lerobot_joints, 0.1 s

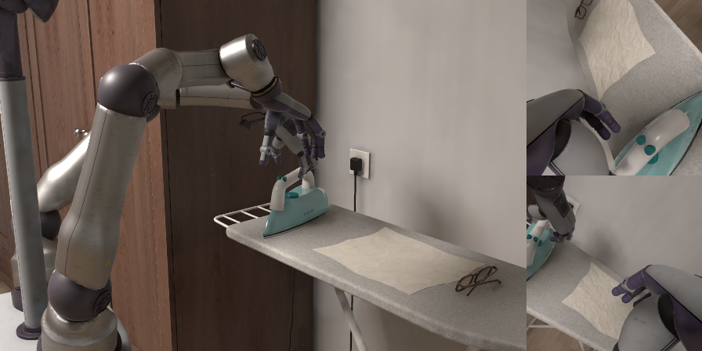R joints -33 11 94 -39 55 38, 499 -143 1158, 0 0 -100, 100 9 0, 106, tips 16 -12 136, 28 115 137, 5 116 138, -18 116 134. L joints -26 45 58 -33 58 -40, 668 130 1054, 26 55 -79, -51 78 37, 61, tips 17 -13 137, 26 -90 138, 5 -90 138, -15 -90 134. Camera -211 -1342 1488, 46 85 -26, 88 -48 -1
{"right_j1.pos": -32.7, "right_j2.pos": 11.4, "right_j3.pos": 93.6, "right_j4.pos": -38.5, "right_j5.pos": 55.3, "right_j6.pos": 37.7, "right_grip.pos": 100, "right_thumb_x.pos": 16.4, "right_thumb_y.pos": -12.1, "right_thumb_z.pos": 135.7, "right_index_x.pos": 28.4, "right_index_y.pos": 114.7, "right_index_z.pos": 137.3, "right_middle_x.pos": 5.5, "right_middle_y.pos": 115.7, "right_middle_z.pos": 137.9, "right_ring_x.pos": -17.6, "right_ring_y.pos": 115.8, "right_ring_z.pos": 133.9, "left_j1.pos": -25.5, "left_j2.pos": 44.8, "left_j3.pos": 58.1, "left_j4.pos": -33.0, "left_j5.pos": 58.4, "left_j6.pos": -39.5, "left_grip.pos": 57, "left_thumb_x.pos": 17.0, "left_thumb_y.pos": -13.0, "left_thumb_z.pos": 136.9, "left_index_x.pos": 26.0, "left_index_y.pos": -90.1, "left_index_z.pos": 138.3, "left_middle_x.pos": 5.5, "left_middle_y.pos": -90.2, "left_middle_z.pos": 137.9, "left_ring_x.pos": -15.3, "left_ring_y.pos": -89.9, "left_ring_z.pos": 133.8}

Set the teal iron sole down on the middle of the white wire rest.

{"right_j1.pos": -32.7, "right_j2.pos": 11.4, "right_j3.pos": 93.5, "right_j4.pos": -38.4, "right_j5.pos": 55.3, "right_j6.pos": 37.6, "right_grip.pos": 100, "right_thumb_x.pos": 16.4, "right_thumb_y.pos": -12.1, "right_thumb_z.pos": 135.7, "right_index_x.pos": 28.4, "right_index_y.pos": 114.7, "right_index_z.pos": 137.3, "right_middle_x.pos": 5.5, "right_middle_y.pos": 115.7, "right_middle_z.pos": 137.9, "right_ring_x.pos": -17.6, "right_ring_y.pos": 115.8, "right_ring_z.pos": 133.9, "left_j1.pos": -25.2, "left_j2.pos": 45.6, "left_j3.pos": 57.5, "left_j4.pos": -32.9, "left_j5.pos": 58.0, "left_j6.pos": -41.2, "left_grip.pos": 44, "left_thumb_x.pos": 17.0, "left_thumb_y.pos": -25.0, "left_thumb_z.pos": 135.9, "left_index_x.pos": 26.0, "left_index_y.pos": -83.1, "left_index_z.pos": 137.3, "left_middle_x.pos": 5.5, "left_middle_y.pos": -86.2, "left_middle_z.pos": 136.9, "left_ring_x.pos": -15.6, "left_ring_y.pos": -89.3, "left_ring_z.pos": 133.8}
